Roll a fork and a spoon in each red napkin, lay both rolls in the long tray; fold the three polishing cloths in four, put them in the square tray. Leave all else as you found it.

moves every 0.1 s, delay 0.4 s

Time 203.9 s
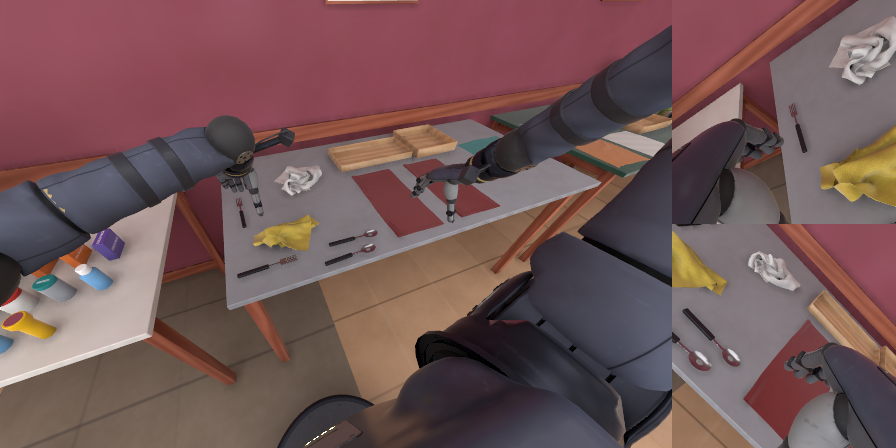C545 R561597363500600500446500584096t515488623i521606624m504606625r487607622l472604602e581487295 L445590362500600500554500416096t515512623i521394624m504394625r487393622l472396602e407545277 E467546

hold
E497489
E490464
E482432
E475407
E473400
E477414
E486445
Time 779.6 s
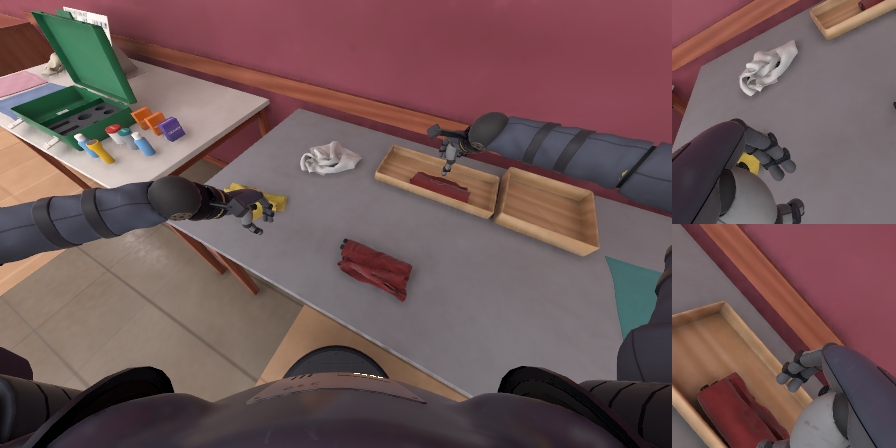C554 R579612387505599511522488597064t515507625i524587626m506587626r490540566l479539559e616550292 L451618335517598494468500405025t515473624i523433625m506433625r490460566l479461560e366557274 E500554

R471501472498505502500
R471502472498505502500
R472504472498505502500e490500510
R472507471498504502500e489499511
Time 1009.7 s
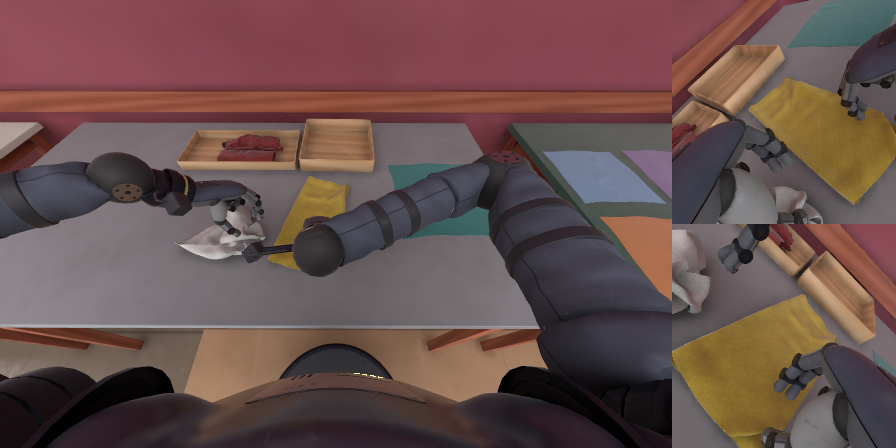C554 R486619317501600502488498599035t515522624i524572625m506573625r490540566l479539559e563566319 L446604327518598489441502419044t515483624i523423625m507423625r490460566l479461559e362544263 E500554

R504499504500483500500
R504499504500483500500i500499500m500499500
R504500504499483501500r500500499
R504500505499483501500
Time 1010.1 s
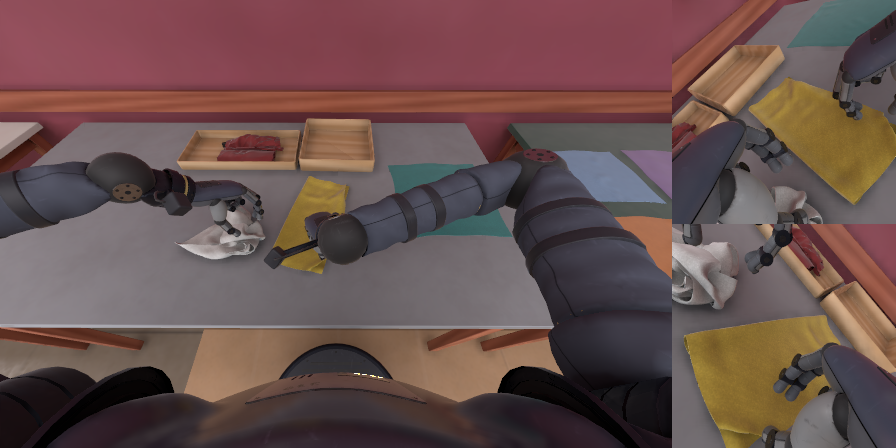C554 R487618319500600502463498593034t515523624i524572625m506572625r490540566l478539560e573563317 L446604327518598489441502419044t515483624i523423625m507423625r490460566l479461559e362544263 E500554

R504500505500483500500
R504500504500483500500e515489494
R504500504499483500500e513486495
R504500504499483500500
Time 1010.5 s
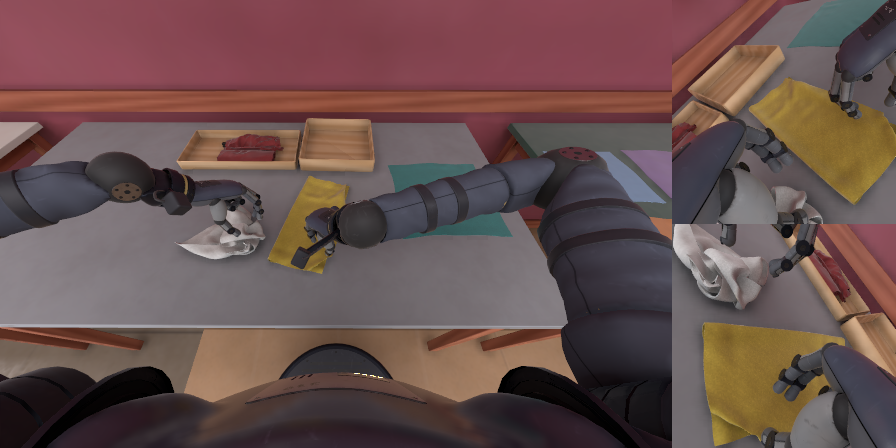C554 R489618321499600502439498580034t515522625i524571625m506571625r490540566l478539560e583561315 L446604327518598489441502419044t515483624i523423625m507423625r490460566l479461559e362544263 E500554

R504503504500484500500
R503505504500484500500
R503509504500485501500
R503512503500486501500
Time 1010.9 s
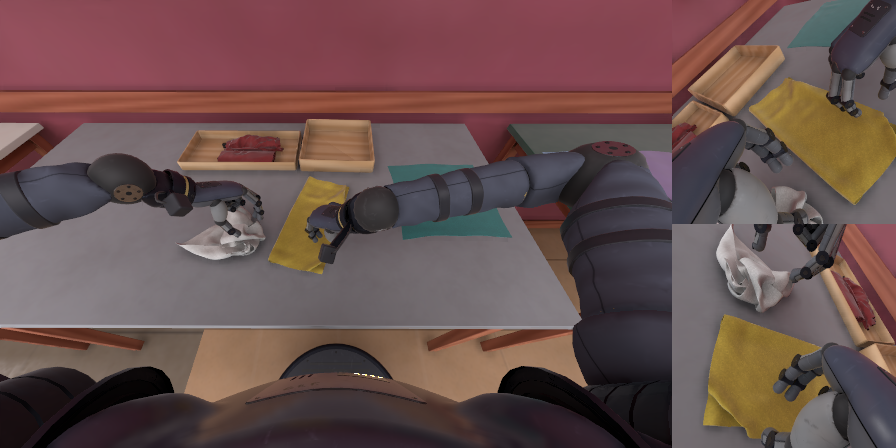C554 R491619323499600501421499561034t515522625i524571625m506571625r490540566l478539560e590557312 L446605327518598489441502419044t515483624i523423625m507423625r490460566l479461559e362544263 E500554

R502511502500489500500
R501507501500493500500
hold
hold
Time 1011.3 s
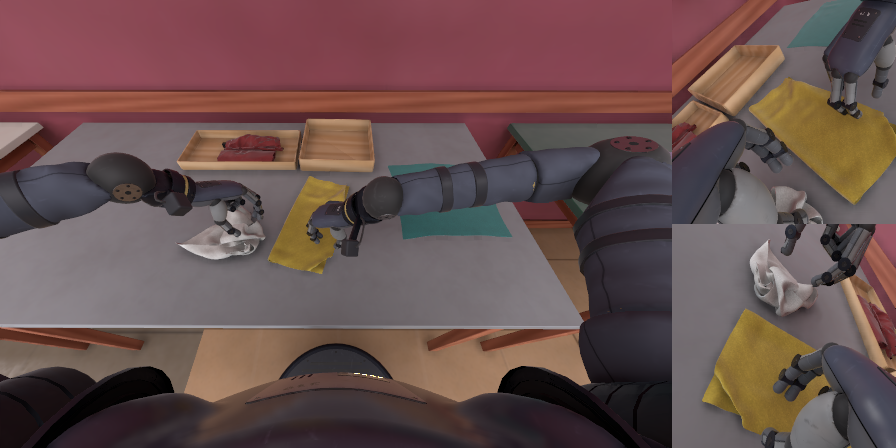C554 R492622324499600501408498540034t515522625i524571625m506571625r490540566l478539560e593554311 L446605327518598489441502419044t515483624i523423625m507423625r490460566l479461559e362544263 E500554

R500500500
hold
hold
R500502500
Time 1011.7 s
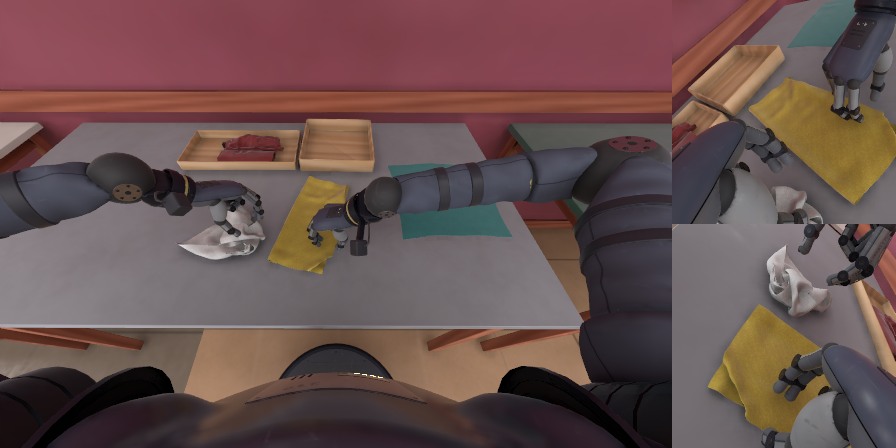C554 R493624325499600501405498532034t515522625i524571625m506571625r490540566l478539560e593554311 L446605327518598489441502419044t515483624i523423625m507423625r490460566l479461559e362544263 E500554

R500504499
R501506499
R501507500
R500506500
R500504500500499500500
hold
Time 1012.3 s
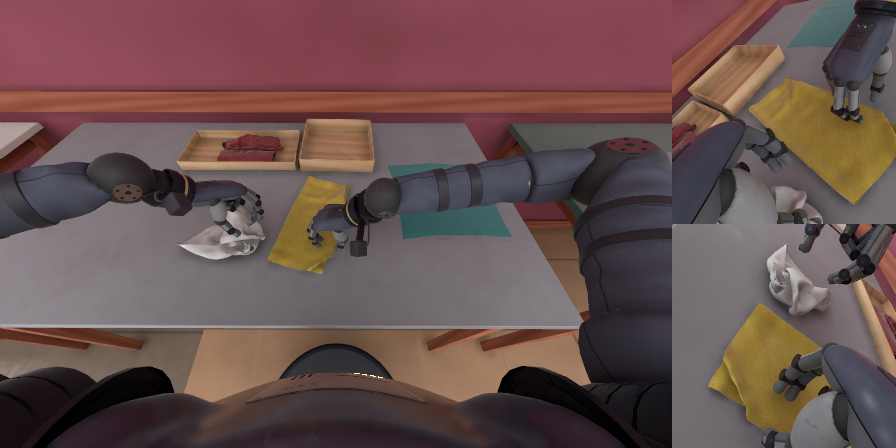C554 R493625325499600501405498532034t515522625i524571625m506571625r490540566l478539560e593555311 L446605327518598489441502419044t515483624i523423625m507423625r490460566l479461559e362544263 E500554

hold
Rt500505500i500496500m500496500
Rt500506500i500495500
Ri500495500m500496500
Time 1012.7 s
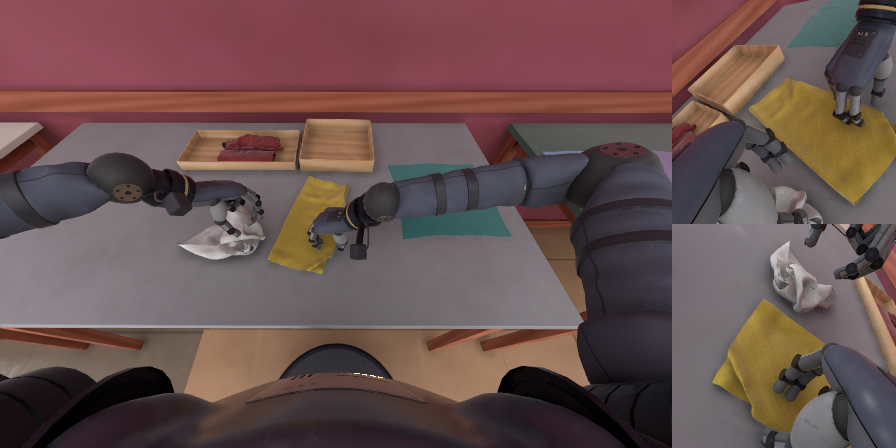C554 R493628325498600500405498531034t515522625i524571625m506571625r490540566l478539560e593556311 L446605327518598489441502419044t515483624i523423625m507423625r490460566l479461559e362544263 E500554

Rt500505500i500495500m500496500
Rt500505500i500495500m500496500
Rt500505500i500494500m500496500
R500501500t500505500i500494500m500495500
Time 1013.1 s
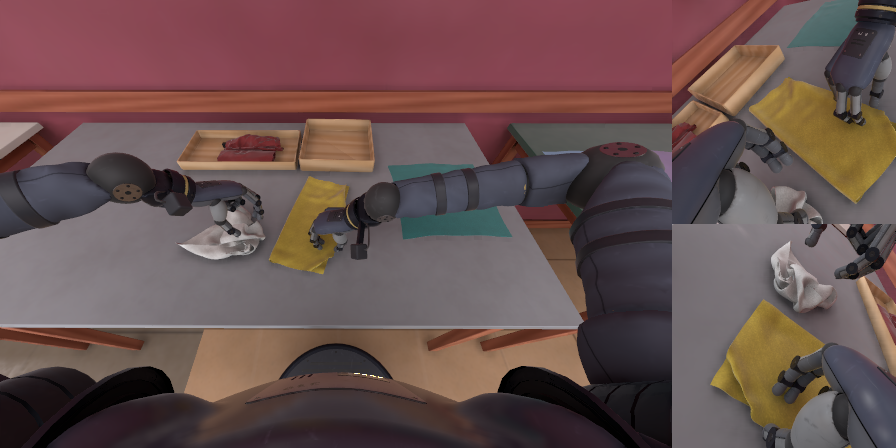C554 R493628325498600501405498531026t515526625i524568625m506568625r490540566l478539560e593556311 L446605327518598489441502419044t515483624i523423625m507423625r490460566l479461559e362544263 E500554

Rt500505500i500494500
Rt500505499i500494499m500495500
R500501500t500506499i500493499m500495500
Rt500505500i500494500m500495500
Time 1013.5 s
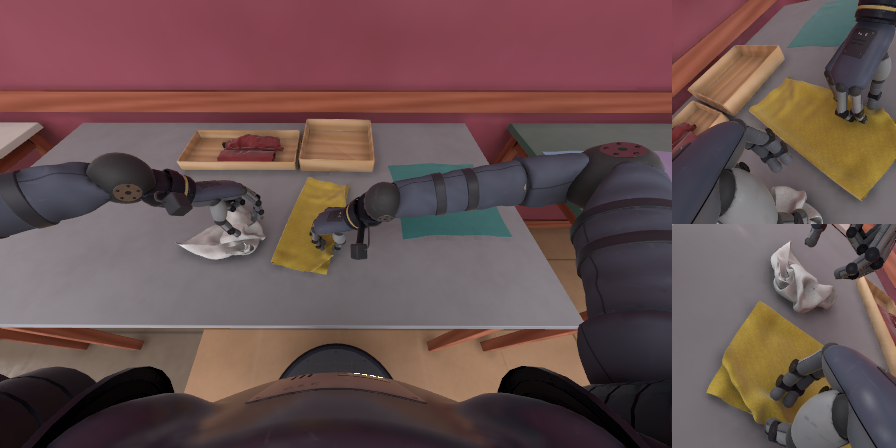C554 R493628325498600501405498531015t515532625i524562626m506563625r490540566l478539560e593556311 L446605327518598489441502419044t515483624i523423625m507423625r490460566l479461559e362544263 E500554

Ri500495500m500495500
Rt500505500i499494499m500495500
Rt500508499i499493498m500494499
Rt500507499m500494499
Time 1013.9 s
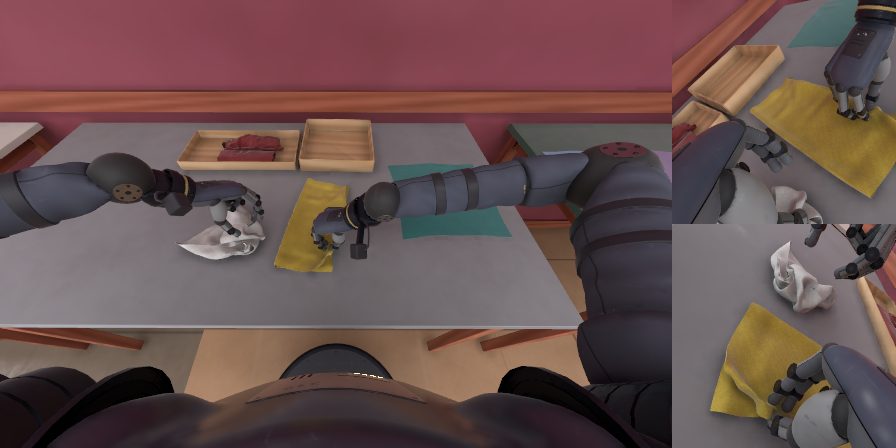C554 R492628325498600501405498531004t515537624i524555626m506557625r490540566l478539560e593556311 L446605327518598489441502419044t515483624i523423625m507423625r490460566l479461559e362544263 E500554

Rt501504498i499498499m500493499
Rt501507498i499497499m499498499
Rt501512497i498495499m499496498r500500499l501500499
Rt502517495i498493498m499495497r500500497l501500497
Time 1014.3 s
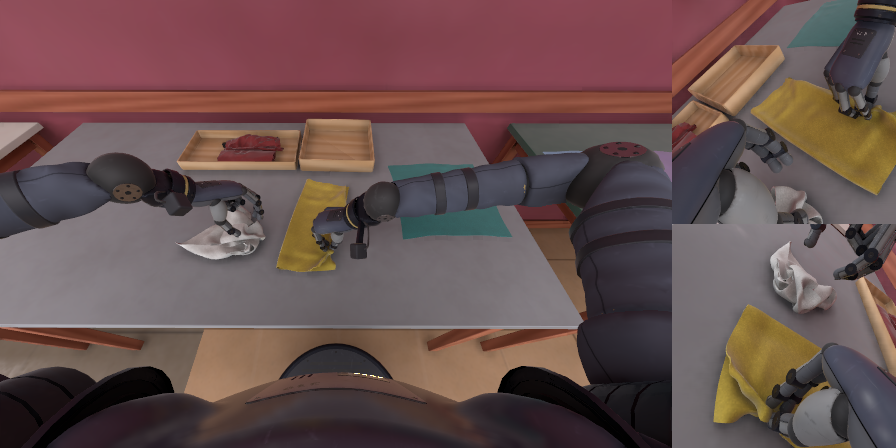C554 R492628325498600501405498531000t514537626i525552626m507553626r490540566l478539560e593556311 L446605327518598489441502419044t515483624i523423625m507423625r490460566l479461559e362544263 E500554

hold
R500502500r500500497l501500497
Rr500500497l501500497
R500500500r500500497
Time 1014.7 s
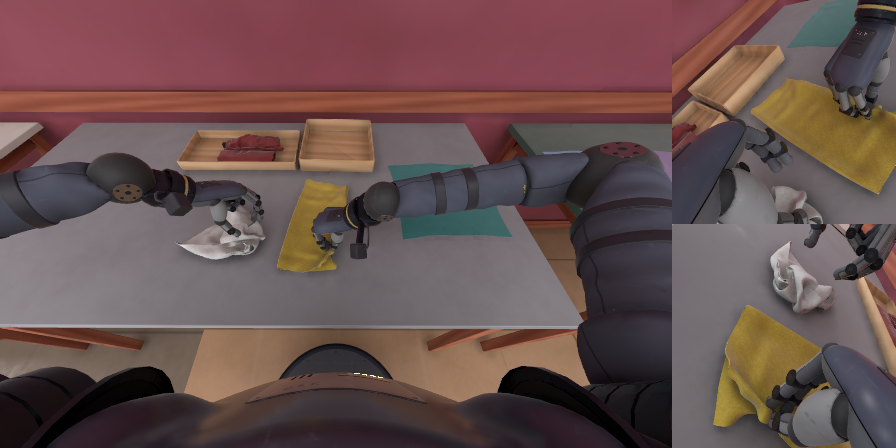C554 R492628325498600501405498531000t514537626i524551626m506552626r490540565l479539559e593556311 L446605327518598489441502419044t515483624i523423625m507423625r490460566l479461559e362544263 E500554

R500496500r500500497l500500498
R499492500r500500497l500500498
R497488500l500500498
R496486500500500501500r499501498l500501498e499491501
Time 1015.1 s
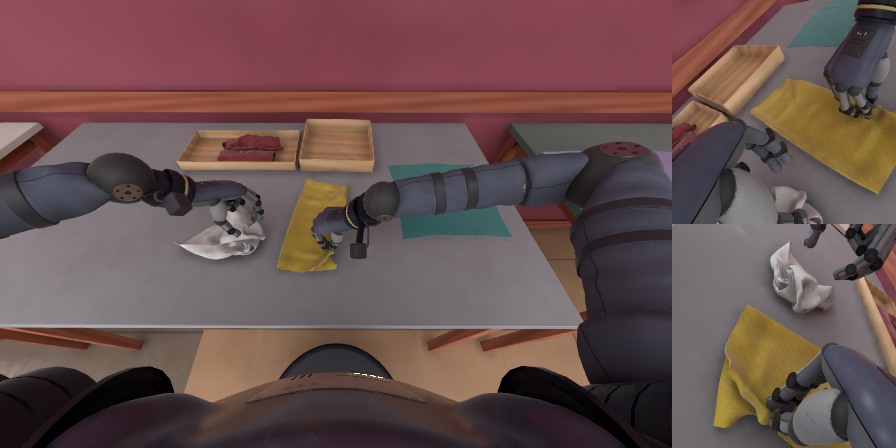C554 R492628325498600501405498531000t514538626i524550626m506552626r490540561l479539555e593556311 L446605327518598489441502419044t515483624i523423625m507423625r490460566l479461559e362544263 E500554

R496486501501500502500e499490501
R495486501501500503500
R494487501501500503500r500501499l500501499
R494488502501500503500
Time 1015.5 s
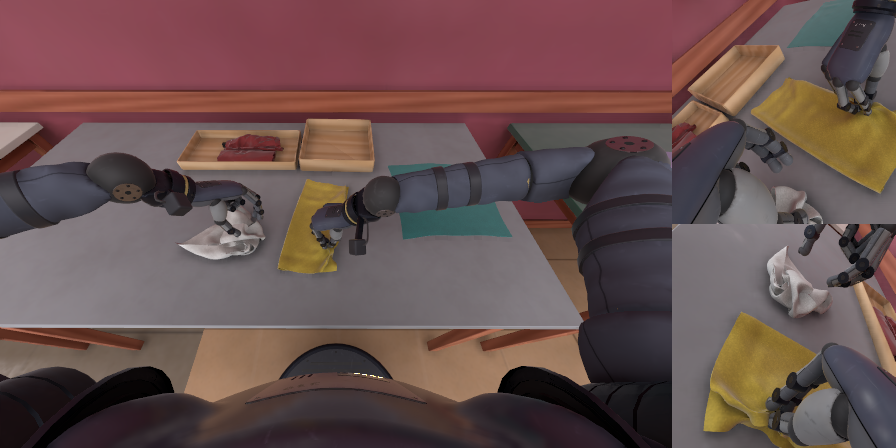C554 R492624325498600501405498531000t514538626i524550626m506552626r491540558l479539553e592554311 L446605327518598489441502419044t515483624i523423625m507423625r490460566l479461559e362544263 E500554

R493489502501500504500r500502499l500501499
R493488502501500504500
R493488502501500504500
R494490501501500503500
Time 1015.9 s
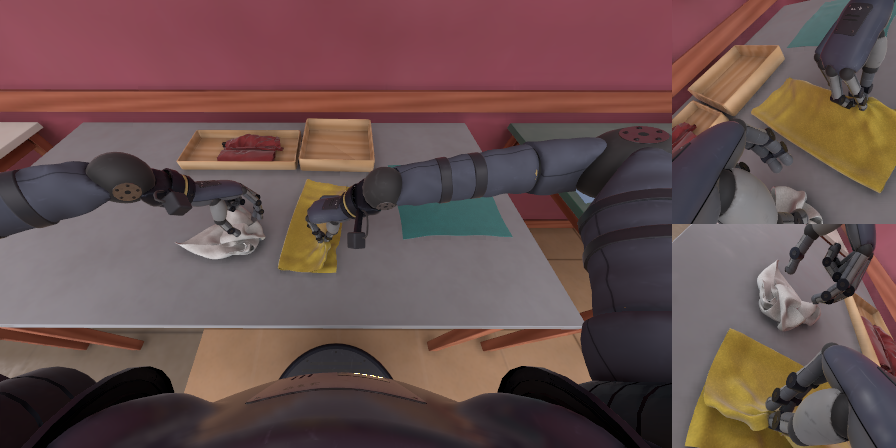C554 R489617326494600502405494531000t514538626i524550626m506552626r490541557l478541552e592551311 L446604327518598489441502419044t515483624i523423625m507423625r490460566l479461559e362544263 E500554

R496493500501500502500
R498496500
hold
hold
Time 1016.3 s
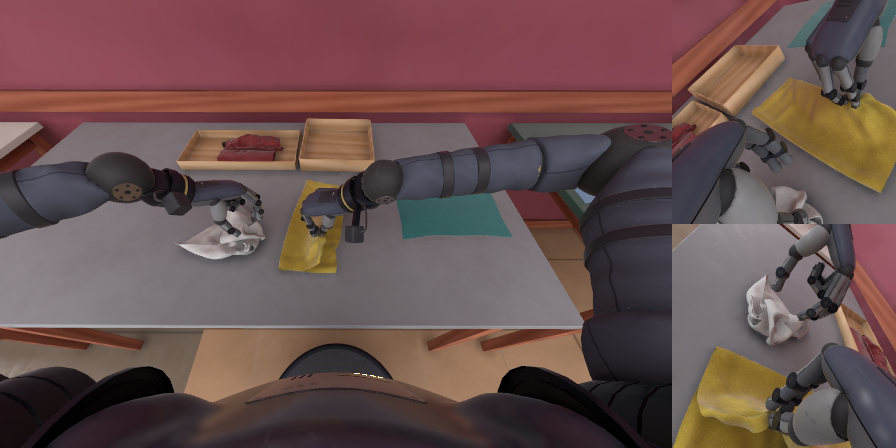C554 R486612327489599504406488531000t514538626i524550626m506552626r490543556l478542551e592550311 L446604327518598489441502419044t515483624i523423625m507423625r490460566l479461559e362544263 E500554

R500502501499500498500
R499504501498499495500
R498505501498498492500
R497506501497497490500
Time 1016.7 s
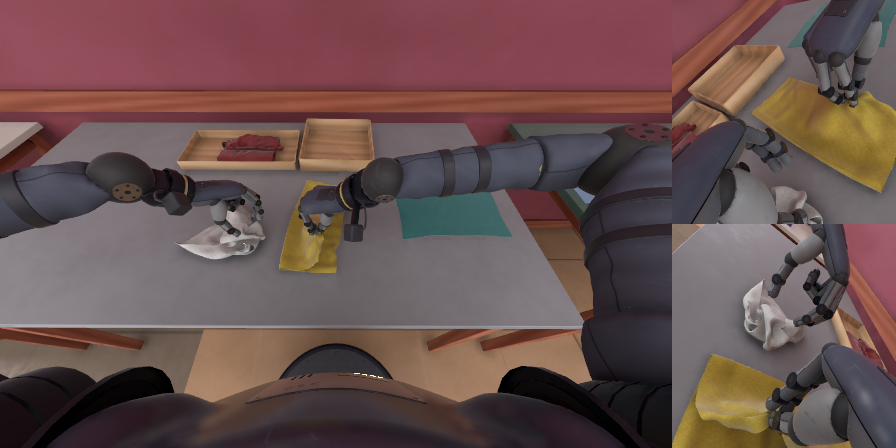C554 R485611327487599504406487531000t514538626i524550626m506552626r490543556l478542551e592550311 L446604327518598489441502419044t515483624i523423625m507423625r490460566l479461559e362544263 E500554

R497507501497497489500
R498508501497497489500
R497508502497498490500
R495508502498498490500e477493507
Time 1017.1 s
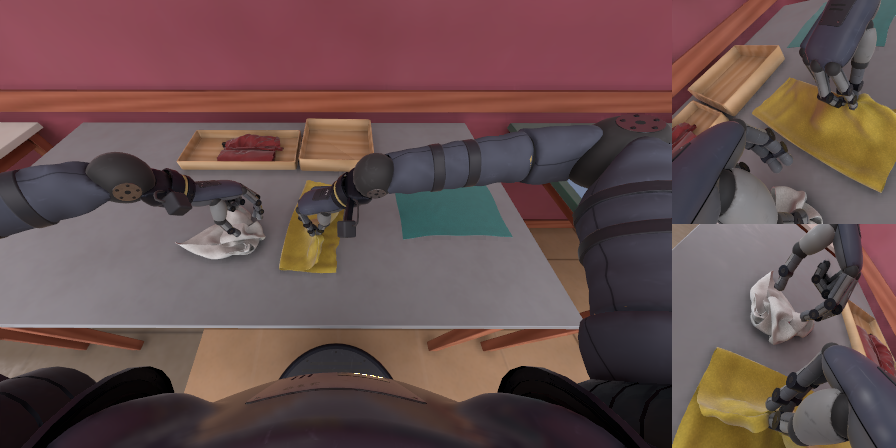C554 R485613327496600501404496529000t514538626i524550626m506552626r490543556l478542551e589548313 L446604327518598489441502419044t515483624i523423625m507423625r490460566l479461559e362544263 E500554

R493508502498498491500e475495507
R492508503498498491500e476498506
R491509503498498492500e476500505
R491509502498498492500
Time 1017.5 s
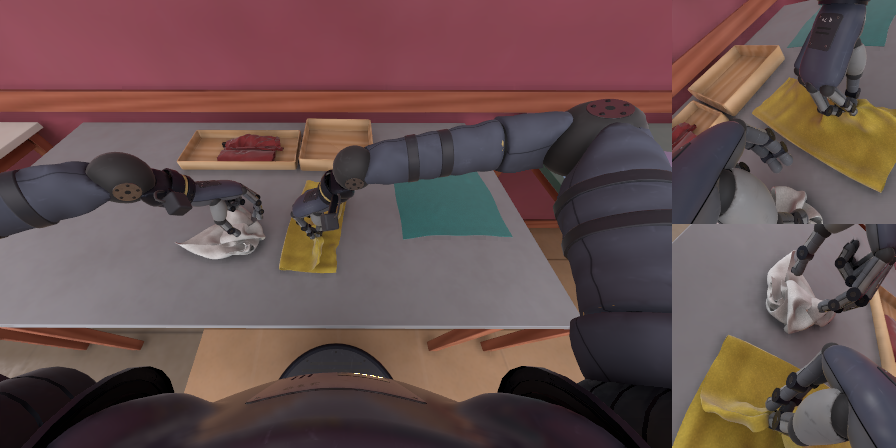C554 R484616328513599497404513525000t514539625i524550626m506552626r490543556l478542551e580545316 L446604327518598489441502419044t515483624i523423625m507423625r490460566l479461559e362544263 E500554

R491508502499499493500
R491508502499500494500
R491508502499500495500
R491508501500500496500
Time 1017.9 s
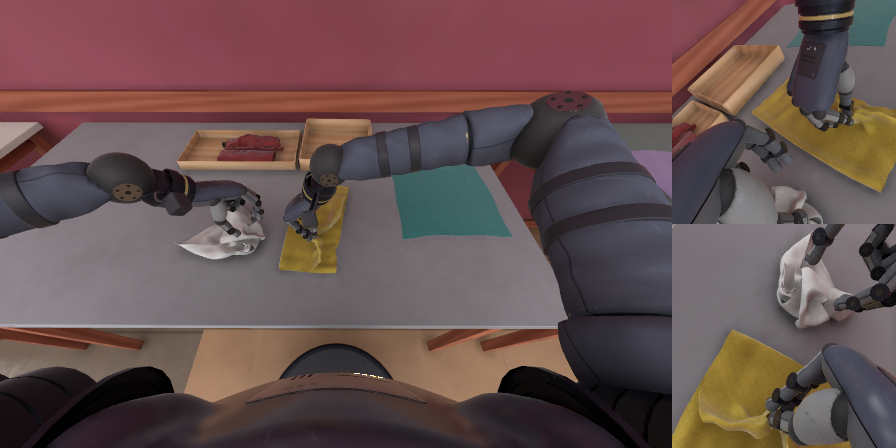C554 R481620329526596494406527521000t514540625i524550626m506551626r490543556l478542551e569544319 L446604327518598489441502419044t515483624i523423625m507423625r490460566l479461559e362544263 E500554

R494506501500500497500
R496504501499500498500
hold
hold
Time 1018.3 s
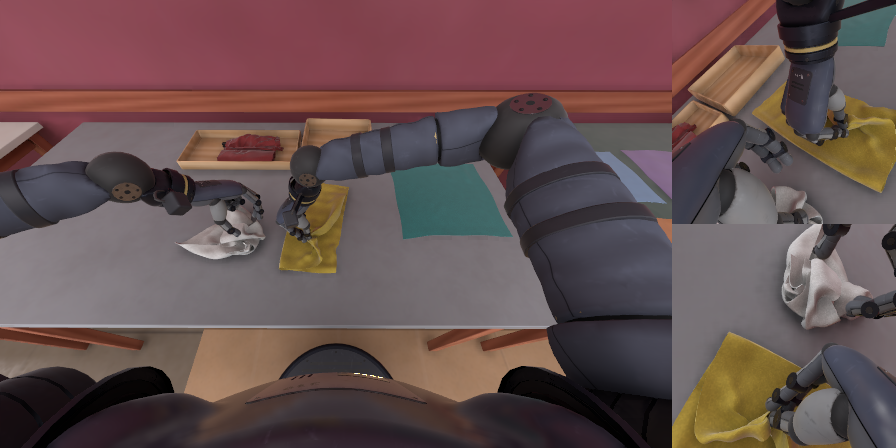C554 R477624330535594492409535520000t514540625i524550626m506551626r490543556l478542551e559545320 L446604327518598489441502419044t515483624i523423625m507423625r490460566l479461559e362544263 E500554

hold
hold
R501497500501500504500 L499500500
R501493499502500508500 L498500499
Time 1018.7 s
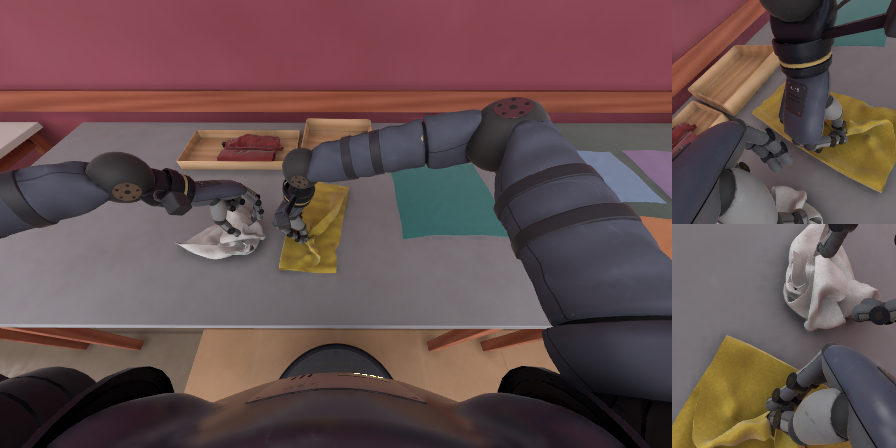C554 R476625330537592491410538520000t514540625i524550626m506551626r490543556l478542551e555546321 L446604327518598489441502419044t515483624i523423625m507423625r490460566l479461559e362544263 E500554

R502489499503500511500 L498499499
R503487498503500513500 L497498499
R503487498503500514500 L496498499
R502488498503500514500e528500495 L497499499
R502487498502500514500 L497499499
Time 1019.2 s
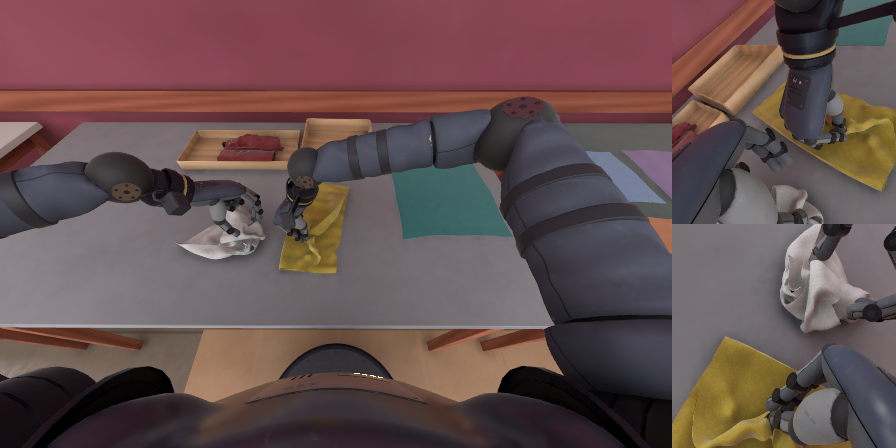C554 R476624330531595493408532520000t514540625i524550626m506551626r490543556l478542551e559546320 L446604327518598489441502419044t515483624i523423625m507423625r490460566l479461559e362544262 E500554

R502487498502500514500 L496498499
R502488498503500514500 L497498500
R501489498503499514500 L497499500
R500491499503499514500 L496499499
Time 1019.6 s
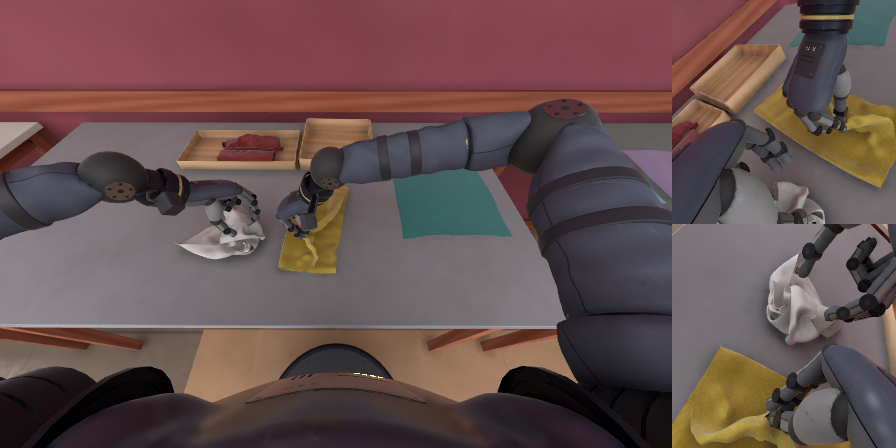C554 R476618329511599498403511521000t514540625i524550626m506551626r490543556l478542551e571546319 L444604326518598489441502419044t515483624i523423625m507423625r490460566l479461559e361545261 E500554

R499491499503500514500 L496499499
R498492499502499514500 L497499499
R498492499502499515500 L497498499
R498492499503500515500 L496498499
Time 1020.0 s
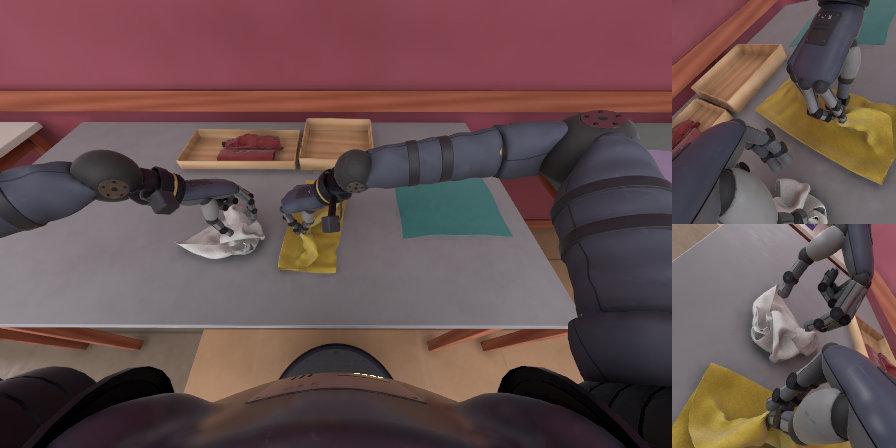C554 R476612329490599502403489521000t514540625i524550626m506551626r490543556l478542551e582549316 L443603326518598489441502419044t515483624i523423625m507423625r490460566l479461559e361545259 E500554

R498492499503499514500 L497499499
R498492499502499514500 L497499499
R498492499502499514500 L496499499
R497492499503499514500 L496499499
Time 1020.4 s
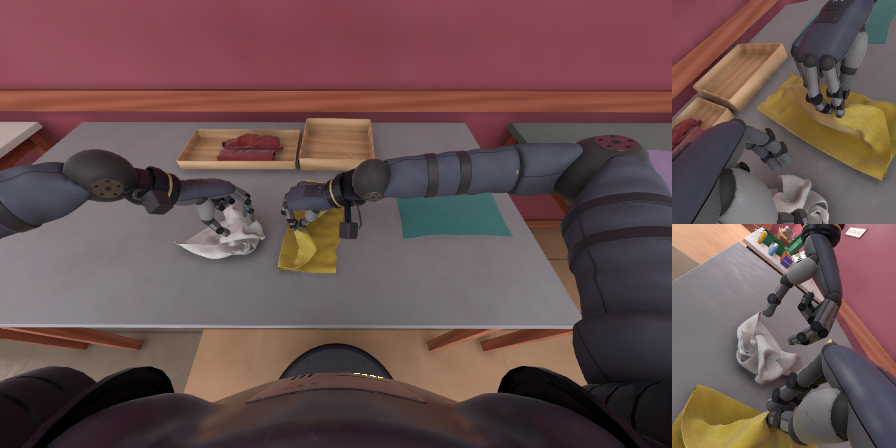C554 R474608328468594506407467519000t514540625i524550626m506551626r490543556l478542551e590556312 L441602326518598489441502419044t515483624i523423625m507423625r490460566l479461559e360546257 E500554

R498493499503500514500 L497499499
R498495499502500511500 L498499499
R499497500501500507500 L498499500
R499498500
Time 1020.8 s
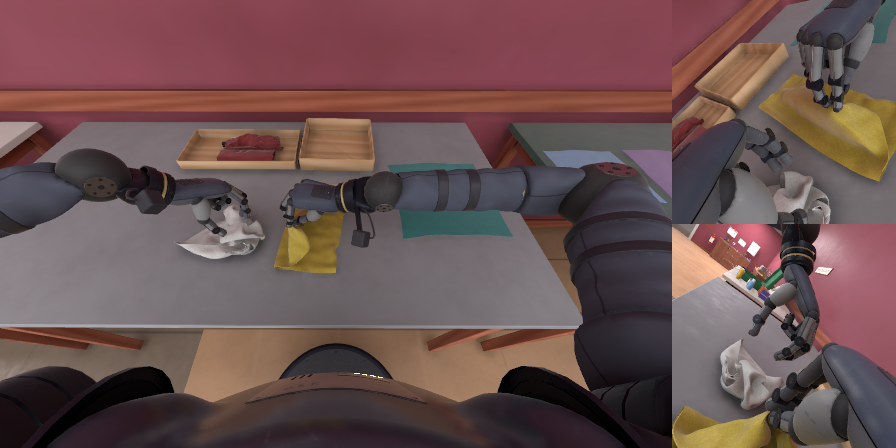C554 R472604328448585509416447516000t514540625i524549625m506551626r490543556l478542551e595564308 L440602325518598489441502419044t515483624i523423625m507423625r490460566l479461559e360546255 E500554

R500500500500500501500
hold
hold
hold
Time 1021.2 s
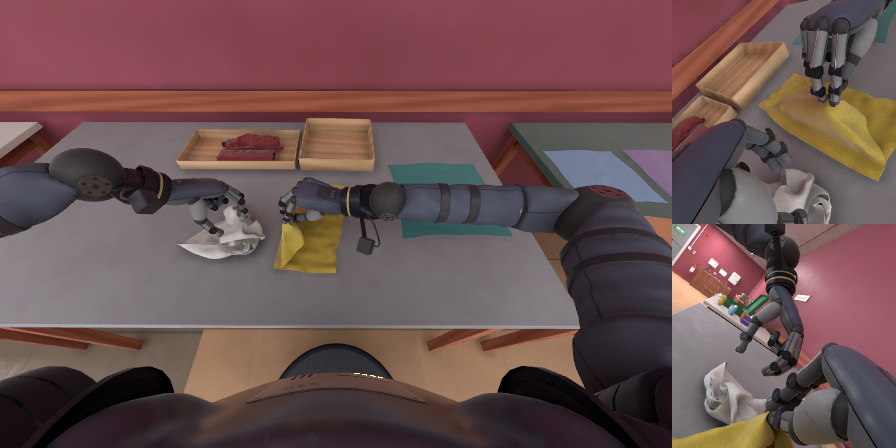C554 R471601328435575512426434514000t514540625i524549625m506551626r490543556l478542551e597572305 L438601325518598489441502419044t515483624i523423625m507423625r490460566l479461559e360547254 E500554

hold
hold
hold
hold
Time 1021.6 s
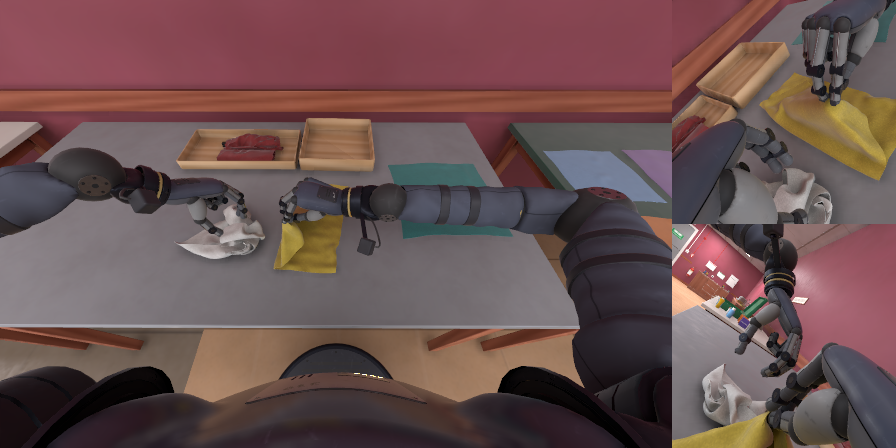C554 R471601328434574512427433514000t514540625i524549625m506551626r490543556l478542551e598572305 L438601325518598489441502419044t515483624i523423625m507423625r490460566l479461559e360547254 E500554

R503501499500499497500
R508503499499499494500
R512505499498500492500
R513506499498500490500
R514506499498500490500
R514506499498500490500
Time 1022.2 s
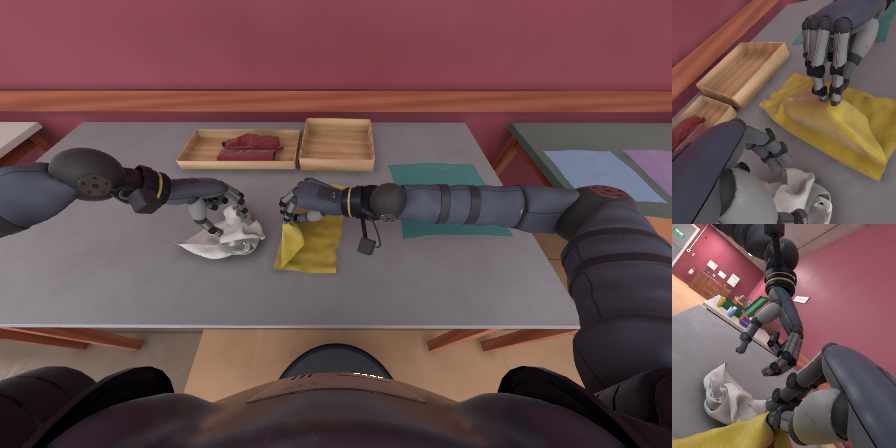C554 R471602328436576512425435513000t514540625i524549625m506551626r490543556l478542551e598570305 L438601325518598489441502419044t515483624i523423625m507423625r490460566l479461559e360547254 E500554

R514508499499500490500
R512510499499499490500
R511512499498499491500
R510512499498499491500
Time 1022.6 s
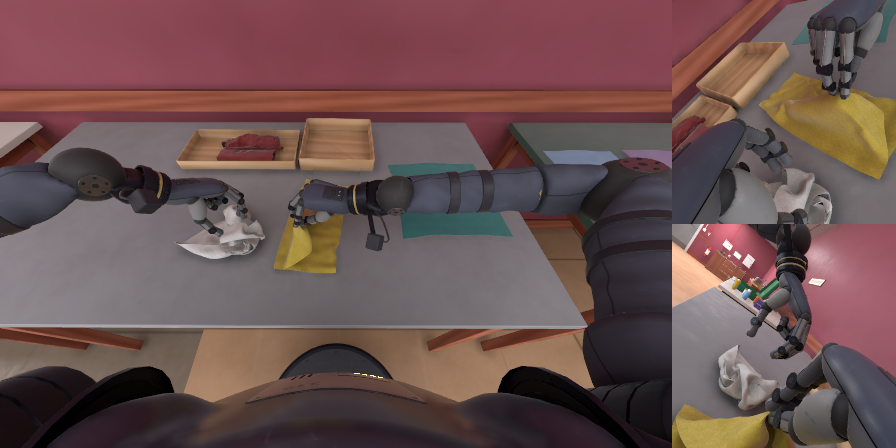C554 R477604327447584509417446515000t514540625i524549625m506551626r490543556l478542551e599558307 L438601325518598489441502419044t515483624i523423625m507423625r490460566l479461559e360547254 E500554

R510513499499499491500
R510512499499499492500e480464505
R511513499499499492500e472455506
R510513500499498491500e471463504
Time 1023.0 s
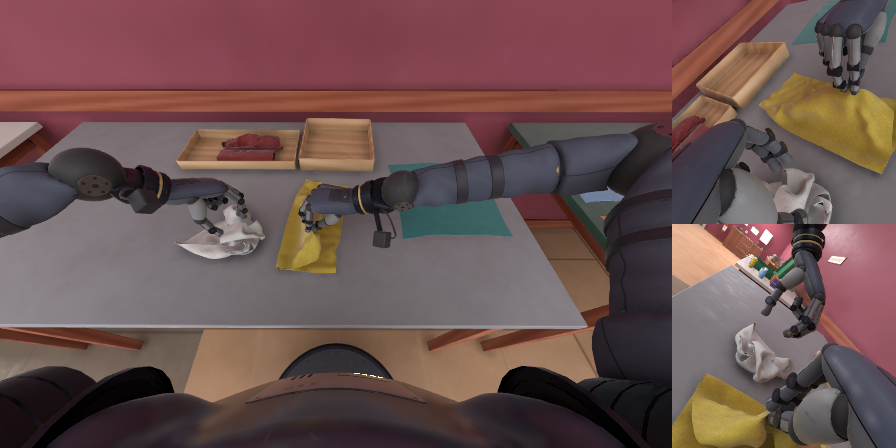C554 R484609327459591507410459515000t514540625i524549625m506551626r490543556l478542551e597545308 L438601325518598489441502419044t515483624i523423625m507423625r490460566l479461559e360547254 E500554

R509514500499498491500e472473503
R509514499499498491500e473476502
R509514499499499492500e472480502
R508514499499498492500e474484502
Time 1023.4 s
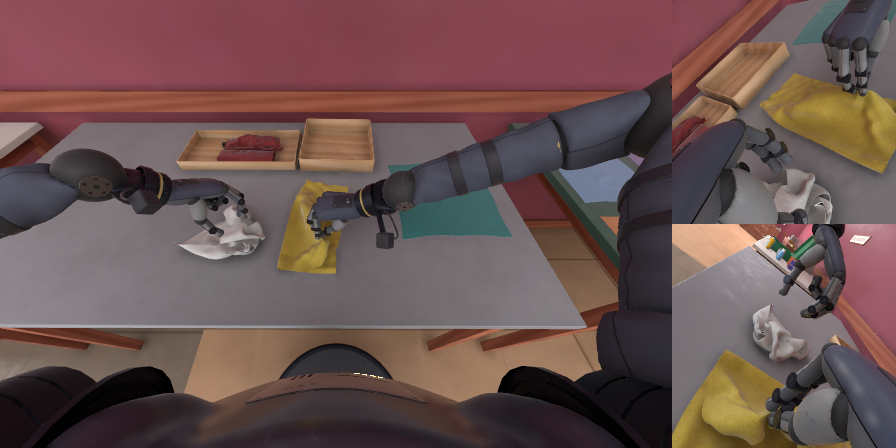C554 R489615326471595504406470514000t514540625i524549625m506551626r490543556l478542551e589531310 L438602325518598489441502419044t515483624i523423625m507423625r490460566l479461559e360547254 E500554

R506511499499498494500
R503507500499499496500
R502504500
hold
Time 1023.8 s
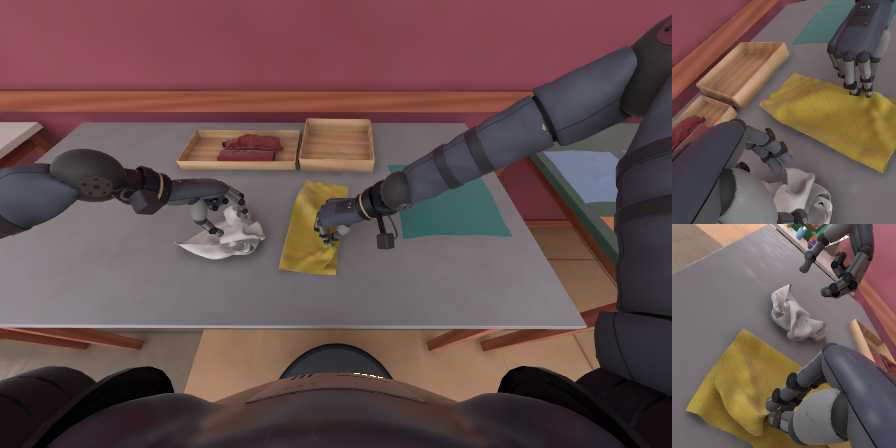C554 R493622326483599502402483512000t514540625i524549625m506551626r490543556l478542551e577520311 L438602325518598489441502419044t515483624i523423625m507423625r490460566l479461559e360547254 E500554

hold
hold
R500500499500500497500t502511496i499497498m500497497l500500501e501501500
R500501499500500494500t501501498i500505500m500505499r500499502l501498502e496498500
